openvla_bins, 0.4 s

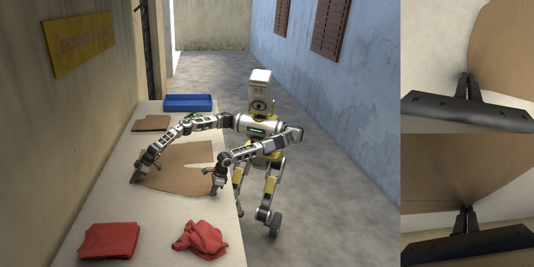R -371 256 1503, -58 80 16, 33 42 -85, 5. L 64 307 1401, -26 87 42, -5 -44 89, 6. Base. Camera 923, -1 -89 -45

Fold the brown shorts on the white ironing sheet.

128 125 128 126 129 127 14 128 123 127 128 128 127 0 128 128 128
